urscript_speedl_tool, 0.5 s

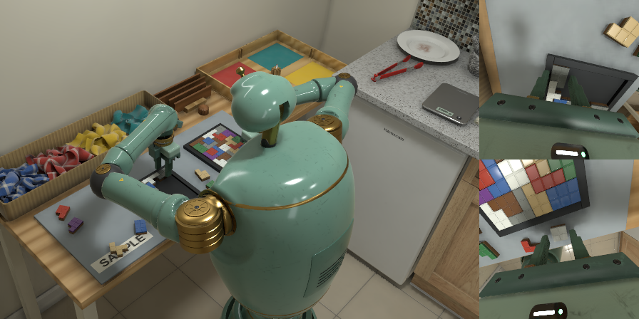R 153 1168 1331, 0 100 -1, 74 0 67, 40. L -145 1171 1239, 0 100 0, 73 0 -68, 38. Base. Camera 1215, 6 67 74, 100 -9 0

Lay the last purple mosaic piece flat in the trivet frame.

speedl(in_tool([0.000, 0.000, 0.000, 0.00, 0.00, 0.00]), a=5) # right
rq_move(163) # right
speedl(in_tool([0.000, 0.001, -0.012, 0.00, 0.00, 0.00]), a=5) # left
rq_move(166) # left
set_base([0.000, 0.000, 0.000])
